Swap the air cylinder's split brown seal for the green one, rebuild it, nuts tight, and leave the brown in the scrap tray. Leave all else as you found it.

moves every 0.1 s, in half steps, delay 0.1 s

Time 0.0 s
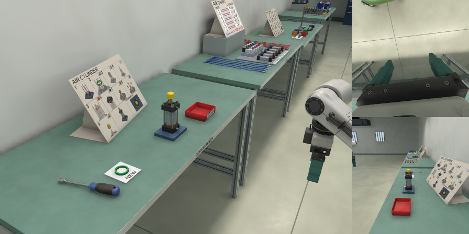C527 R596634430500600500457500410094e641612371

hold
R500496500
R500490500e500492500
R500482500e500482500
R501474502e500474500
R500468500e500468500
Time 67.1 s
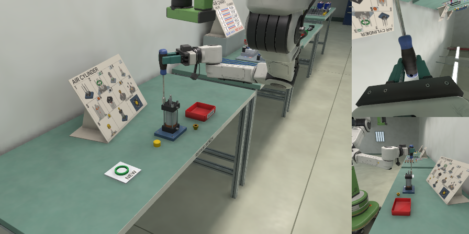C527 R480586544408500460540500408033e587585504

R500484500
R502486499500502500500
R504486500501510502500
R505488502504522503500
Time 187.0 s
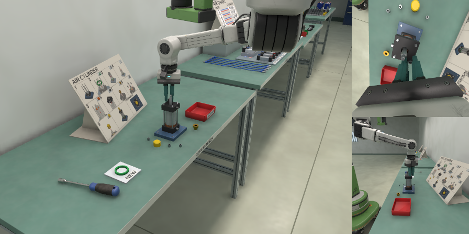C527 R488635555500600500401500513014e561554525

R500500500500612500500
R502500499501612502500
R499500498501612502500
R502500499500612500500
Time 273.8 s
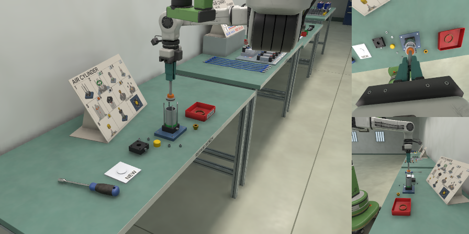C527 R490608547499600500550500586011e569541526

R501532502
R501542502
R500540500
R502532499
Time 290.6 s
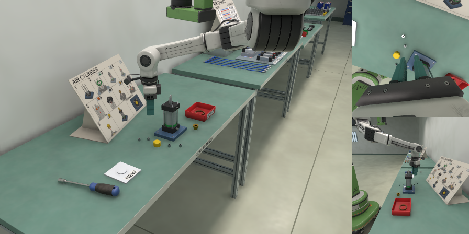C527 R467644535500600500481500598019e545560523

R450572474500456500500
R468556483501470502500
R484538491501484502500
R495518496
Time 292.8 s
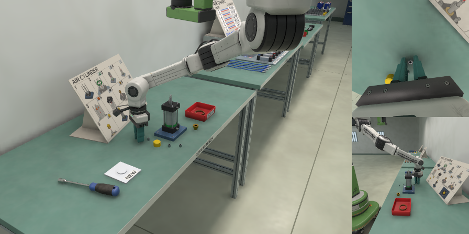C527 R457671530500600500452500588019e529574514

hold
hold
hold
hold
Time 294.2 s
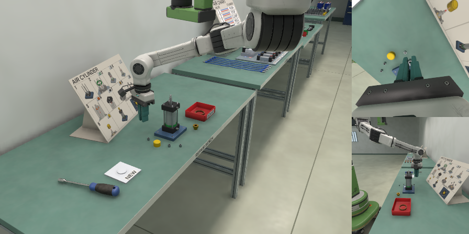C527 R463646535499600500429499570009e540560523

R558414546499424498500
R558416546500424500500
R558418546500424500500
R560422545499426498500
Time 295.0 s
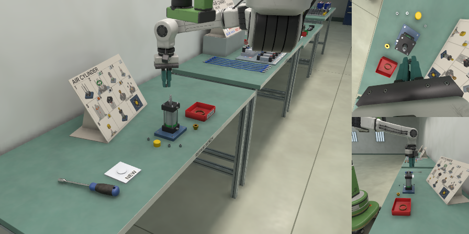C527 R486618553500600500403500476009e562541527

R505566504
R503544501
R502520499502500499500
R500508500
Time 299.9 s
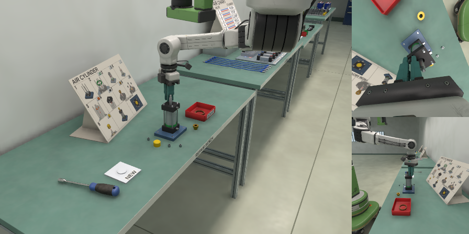C527 R488634554500600500537500407009e562560523

R499502498500566500505
R499502498500526500500
hold
R500500500500494500500
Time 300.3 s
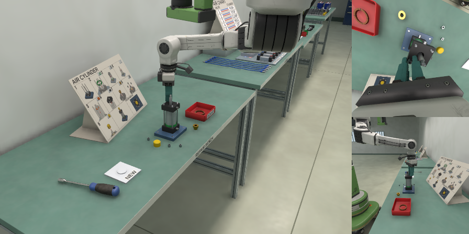C527 R487635554500600500498500400019e562561523

R502498499500456500500
R502498499500414500500
R500498500500394500500
R500498500500390500500e496498502
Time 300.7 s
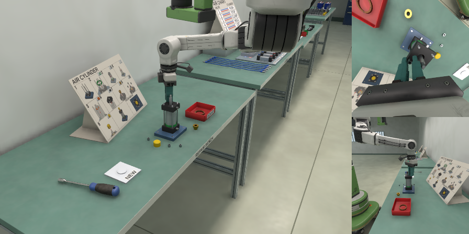C527 R488635554500600500529500404014e562559523

R500498500500388500500
R500498500500388500500
R501498502500388500500
R500500500500388500500
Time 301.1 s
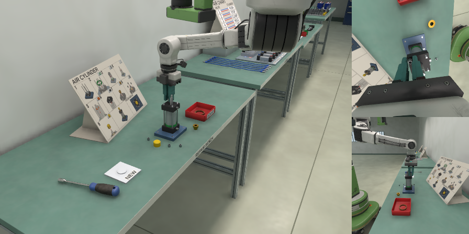C527 R488635554500600500589500454014e562558524

R502500499500388500500
R500498500500388500500
R500498500500388500500
R500500500500388500500
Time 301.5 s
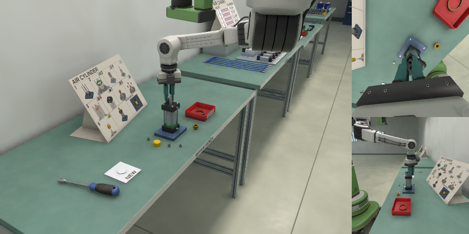C527 R488634554500600500595500532014e562556524

R499500498500388500500
R500498500500388500500
R500498500500388500500
R500498500500388500500
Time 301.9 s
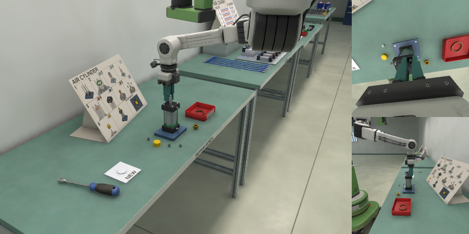C527 R487635554500600500542500591014e561554525

R500500500500388500500
R500500500500388500500
R502498499500388500500e500502500
R500498500500388500500
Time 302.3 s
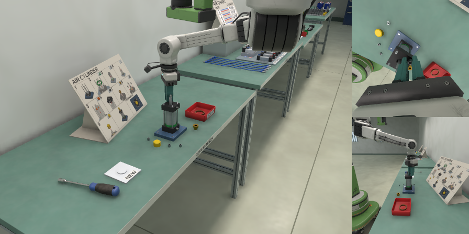C527 R488635554500600500455500589014e561552525

R500498500500390500500
R500500500500390500500
R502498499500388500500
R500498500500388500486
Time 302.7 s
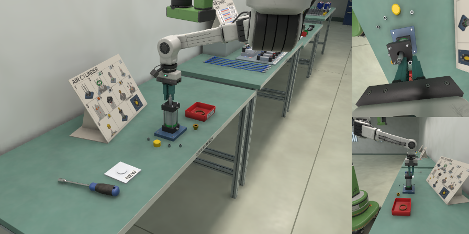C527 R488634554500600500408500539014e561552525

R499498498500388500500
R499500498500396500500
R500500500500432500500
hold
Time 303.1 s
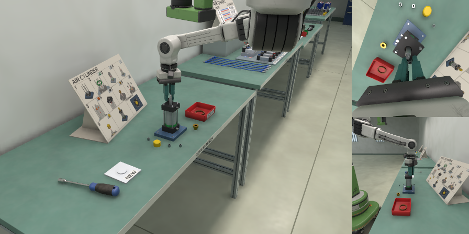C527 R487634554500600500407500462014e561550525

R499500498500496500500
hold
hold
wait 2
R499500498500544500500
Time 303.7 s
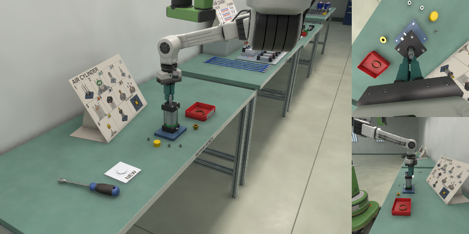C527 R488634554500600500412500452009e561550525

R499500498500590500500
R499500498500610500500
R499500498500612500500e499512498
R499500498500612500500
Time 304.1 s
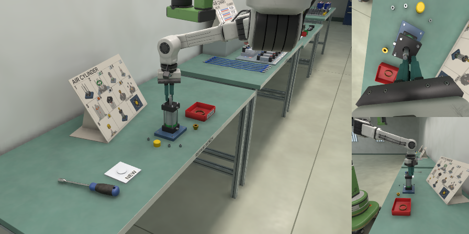C527 R488634554500600500400500500009e561550525

R499500498498612501500
R499500498499614503500
R499500498501614502500
R499500498500612500500
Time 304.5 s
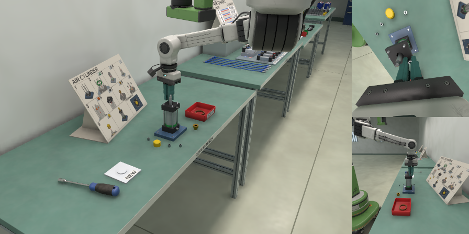C527 R488634554500600500438500579009e561552525

R499500498500612500500
R499500498500614500500
R499500498500614500500
R499500498501612502500
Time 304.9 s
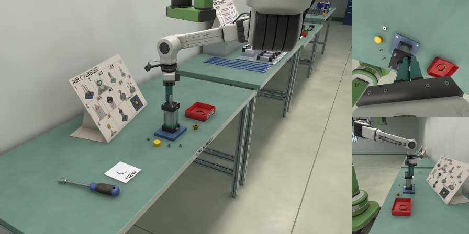C527 R488634554500600500504500600009e561553525

R499500498501612502500e505514497
R499500498501614502500
R499500498498614501500
R499500498498612501500
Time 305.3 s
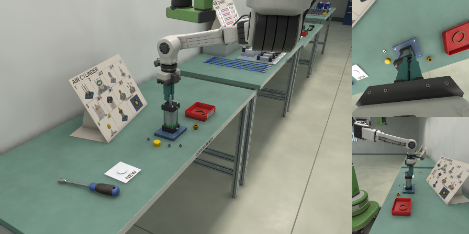C527 R488634554500600501575499567009e562555525

R499500498500612500500
R499500498500614500500
R499500498501614502500
R499500498501612502500
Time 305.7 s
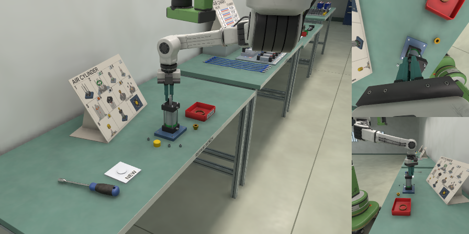C527 R488634554501600500600499492009e562556524

R499500498499612503500
R499500498498614501500e502518495
R499500498498614501500
R499500498500612500500
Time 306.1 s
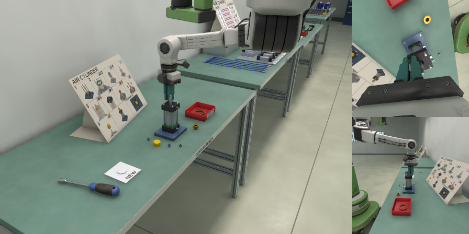C527 R488634554500600500563500423009e562558524

R499500498501606502510
R499500498501568502505
R499500498498528501500
hold
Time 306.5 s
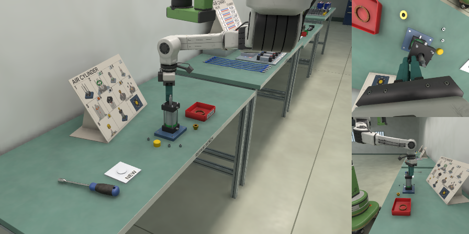C527 R488634554500600500499500400009e562560523

hold
hold
R500498500500492500500
R500498500500456500500
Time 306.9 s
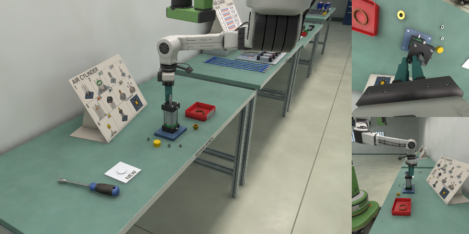C527 R487635554500600500498500400014e562561523

R500498500500414500500
R503500501500392500500
R503500501500388500500
R500500500500390500500
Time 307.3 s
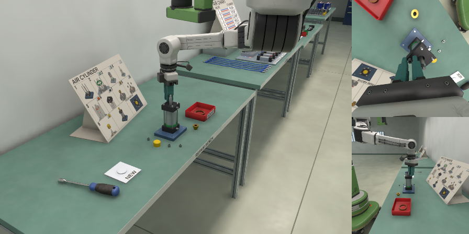C527 R488635554500600500556500417014e562558524

R500498500501390502500
R500498500500388500500
R500498500500388500500
R500500500500388500500
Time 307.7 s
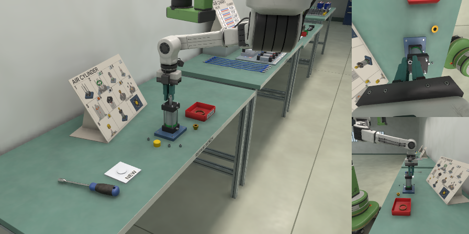C527 R488634554500600500596500472014e562556524

R502500499500388500500
R500498500500388500500
R499498498500388500500e500498500
R500500500500388500500
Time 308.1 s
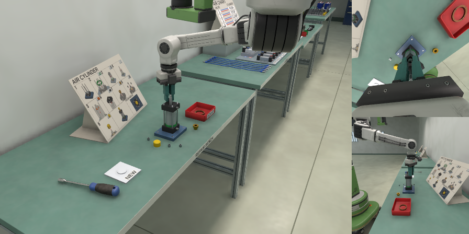C527 R488634554500600500586500550014e562554525

R500500500500388500500
R500498500500388500500
R500500500500388500500
R500500500500388500500
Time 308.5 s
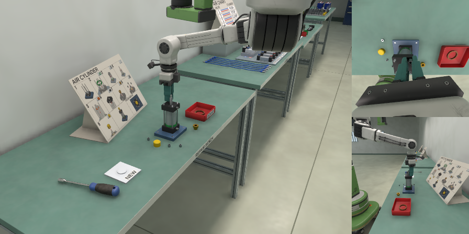C527 R488634554500600500524500597014e561553525

R500500500500388500500
R500498500500388500500
R500498500500388500500
R499498498500388500500
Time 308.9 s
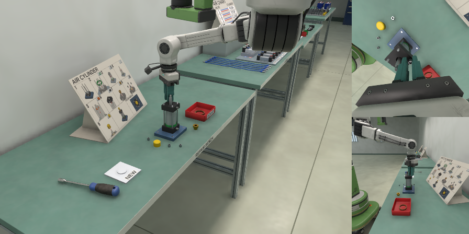C527 R488634554500600500446500584014e561552525

R501500497500388500500
R502500499500390500500e498502501
R500500500499390498486
R500500500499388498500
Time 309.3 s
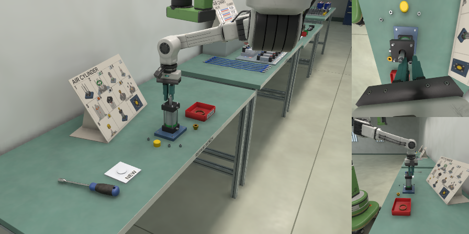C527 R488634554500600500402500520014e561551525

R500498500500394500500
R502498499500432500500
R500500500500474500500
hold
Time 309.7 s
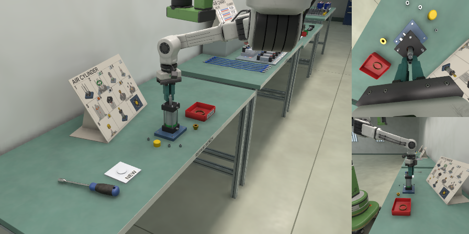C527 R488634554500600500412500453014e561550525

hold
hold
hold
hold
R499498498500544500500
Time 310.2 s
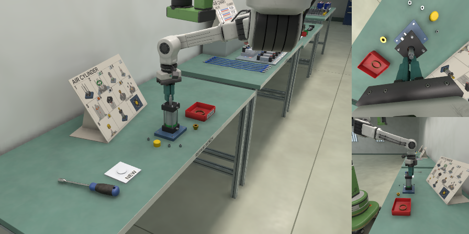C527 R488635554500600500412500452009e561550525

R499498498500590500500
R499498498501610502500
R499498498501612502500e504510498
R499498498500612500500
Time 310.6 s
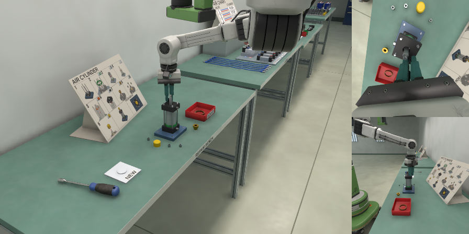C527 R488635554500600500400500500009e561550525

R499498498498612501500
R499498498499612503500
R499498498501612502500
R499498498500612500500
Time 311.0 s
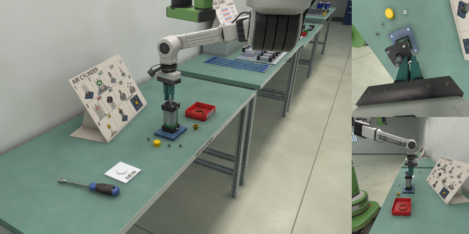C527 R488635554500600500431500572009e561552525

R499498498500612500500
R499498498500612500500
R499498498501612502500
R499498498501612502500e505514497
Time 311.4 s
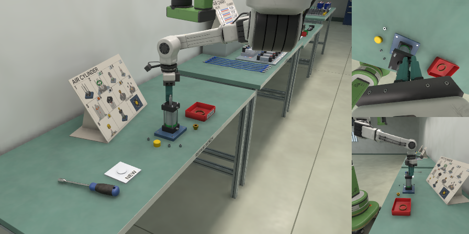C527 R488635554500600500514500599009e561553525

R499498498500612500500
R499498498498612501500
R499498498499612503500
R499498498501612502500
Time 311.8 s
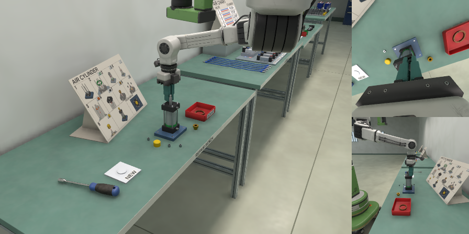C527 R488635554500600500575500566009e562555524

R499498498500612500500
R499498498500612500500
R499498498500610500500
R499498498498610501500
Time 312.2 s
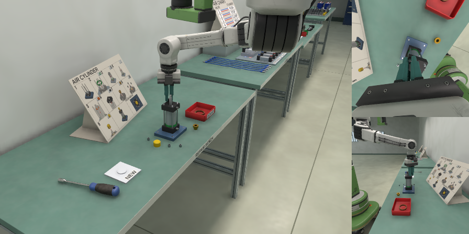C527 R488635554500600500598500481009e562556524

R499498498498612501500
R499498498501612502500e503514496
R499498498501612502500
R499498498500612500500
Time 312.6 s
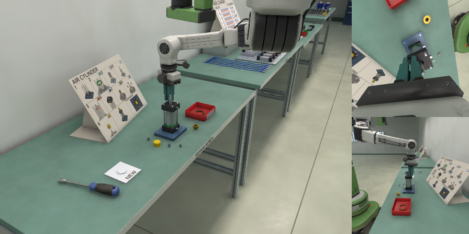C527 R488635554500600500563500422009e562558524

R499498498498604501510
R499498498498568501505
hold
hold
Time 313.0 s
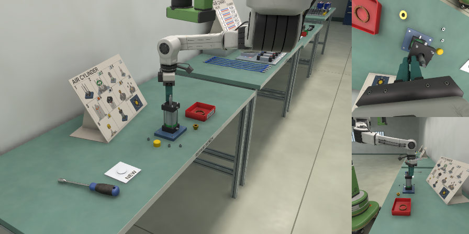C527 R487635554500600500498500400014e562560523

R500500500500492500500
R500500500500456500500
R502500499500414500500
R503498501500392500500
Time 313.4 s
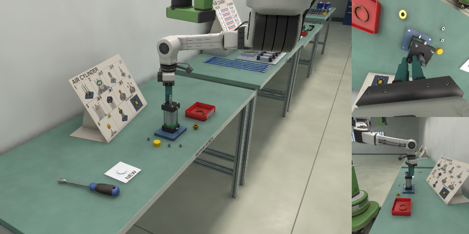C527 R487635554500600500510500401014e562560523

R501498502500388500500
R500498500500388500500
R500500500500388500500
R502500499500388500500
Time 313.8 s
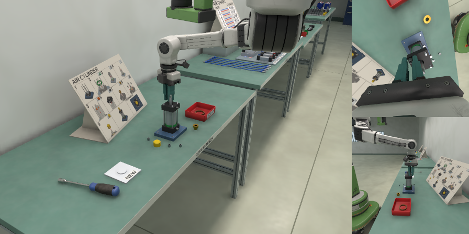C527 R487635554500600500578500437014e562557524

R500500500500390500500
R500500500500390500500
R499500498500388500500e502498499
R499498498500388500500
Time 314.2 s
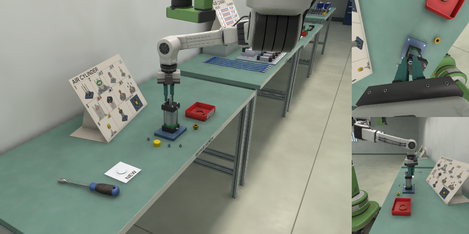C527 R488635554500600500599500512014e561555524

R500498500500388500500
R500498500500388500500
R500500500500388500500
R500500500500388500500
